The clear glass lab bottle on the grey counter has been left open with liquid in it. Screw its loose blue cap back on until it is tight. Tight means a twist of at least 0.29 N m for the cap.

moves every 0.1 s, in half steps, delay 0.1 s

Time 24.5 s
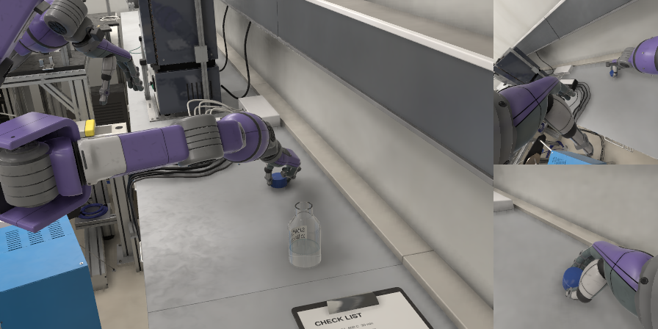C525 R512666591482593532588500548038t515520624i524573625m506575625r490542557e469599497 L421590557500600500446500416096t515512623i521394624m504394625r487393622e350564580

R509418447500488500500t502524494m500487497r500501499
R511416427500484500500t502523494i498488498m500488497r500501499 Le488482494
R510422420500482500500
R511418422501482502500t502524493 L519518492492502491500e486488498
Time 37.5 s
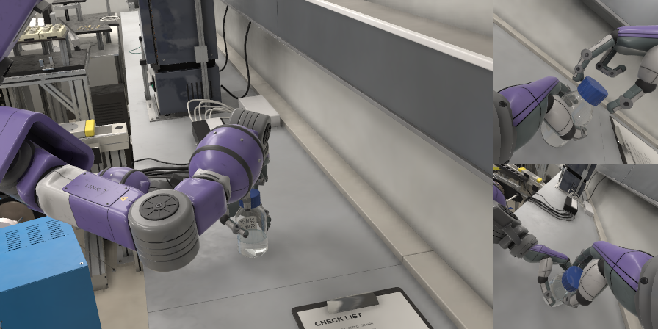C525 R492639511498600499503501600059t515509624i523583625m507584625r490540566e462605422 L494657510567534433429500429055t516486624i521418625m504414625r488413622e374640550

hold
hold
R500500500500500500500
hold
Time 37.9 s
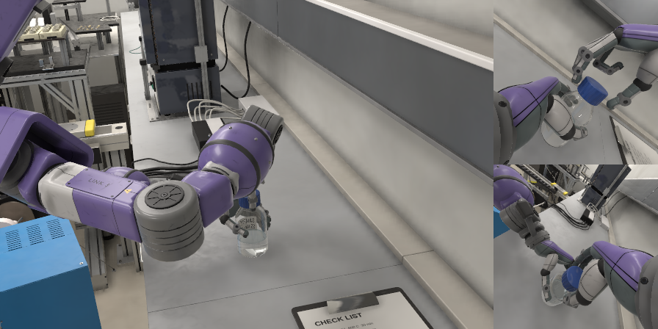C525 R492639511500600500484500599059t515509624i523583625m507584625r490540566e464602425 L494657510567534433429500429055t516486624i521418625m504414625r488413622e374640550

hold
R498500501t500504500i500497500m500497500
Rt500510500i500492500m500492500
R498500501t500504500i500496500m500495500
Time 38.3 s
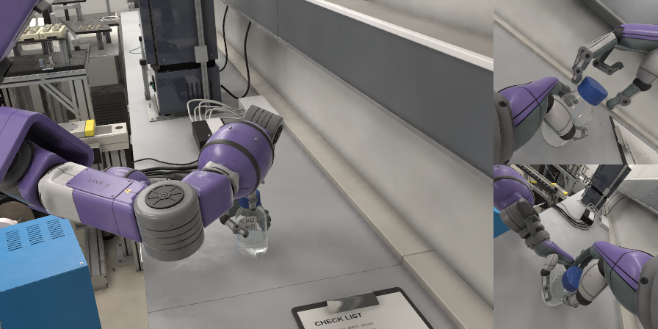C525 R492639512500600500484500599056t515511624i523582625m507582625r490540566e464602425 L494657510566534433429500429055t516486624i521418625m504414625r488413622e374640550

Rt500511499i500495499m500495499r500500499
Rt499500500i500498500m500498500r500499500
R500500500500502500500t500503500i500496500m500495500r500499500
R500500500500510500500t500504500i500498500m500497500
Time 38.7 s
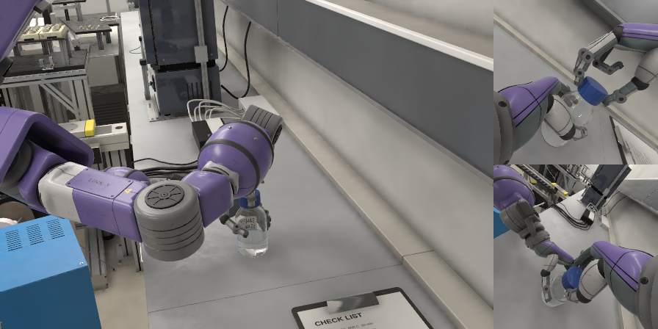C525 R492639512500600500484500599043t515518624i523577625m507577625r490540566e464602425 L494657510566534433429500429055t516486624i521418625m504414625r488413622e374640550

R500502500500524500500t502521496i499490498m499490497r500501498
R499504498500556500500t503535489i499483496m499484494r500500497
R499504498500588500500t504539486i498481495m499481493r500500497
R500502500500602500500i498480495m500479493r500500497
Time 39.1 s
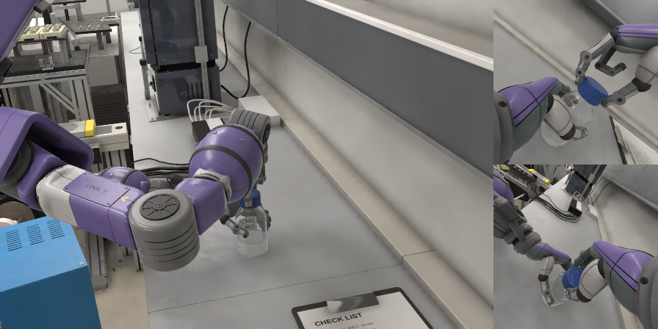C525 R492640512500600500512500599038t515521624i524574625m506575625r490540564e462605422 L494657510566534433429500429055t515486624i521418625m504414625r488413622e374640550

R500502500500608500500t503535488i498481496m500481494r500500497
R500502500500608500500t503532490i498483497m499482495r500500497
R500502500500612500500t503528491i498486497m499485496r500501497
R501502502500612500500t502523494i498488498m499487497r500501497
